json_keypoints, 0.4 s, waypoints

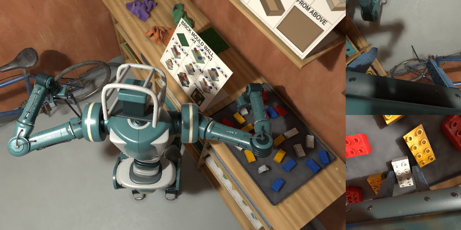R 216 -518 25, 1 1 -100, -30 96 0, 40. L 200 424 115, 0 0 -100, 0 100 0, 110. Base. Camera -429 -144 1320, 42 1 -91, 1 -100 0
{"right": {"points": [214.7, -518.4, 145.4, 224.6, -546.0, 25.3, 207.0, -489.1, 25.5]}, "left": {"points": [200.0, 423.5, 234.6, 200.5, 488.5, 114.6, 200.4, 358.5, 114.6]}, "base": [0.0, 0.0, 0.000]}

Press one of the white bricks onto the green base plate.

{"right": {"points": [214.2, -518.4, 145.6, 222.1, -537.7, 25.5, 209.3, -497.6, 25.6]}, "left": {"points": [201.1, 423.5, 234.2, 201.1, 488.5, 114.2, 201.1, 358.5, 114.2]}, "base": [0.2, 0.1, 0.001]}
